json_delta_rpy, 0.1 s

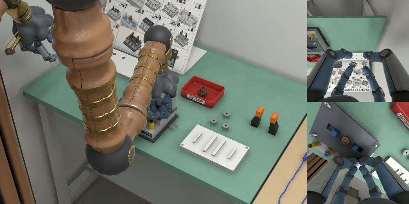R 495 -65 78, 1 0 -100, 2 -100 0, 12, tips 0 -15 178, 16 1 178, 2 17 178, -15 1 178. L 380 304 221, 46 7 -88, -72 61 -33, 50, tips 0 35 179, 35 0 179, 0 -35 179, -34 0 179. Base. Camera -348 -800 1102, 56 50 -66, 67 -74 0

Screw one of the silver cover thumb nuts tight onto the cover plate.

{"right": {"grip": 0.00, "thumb": {"thumb_x": -1.0, "thumb_y": -6.6, "thumb_z": 3.5}, "index": {"index_x": 9.1, "index_y": -2.0, "index_z": 5.1}, "middle": {"middle_x": 5.1, "middle_y": 9.6, "middle_z": 5.6}, "ring": {"ring_x": -8.6, "ring_y": 1.6, "ring_z": 4.6}}}
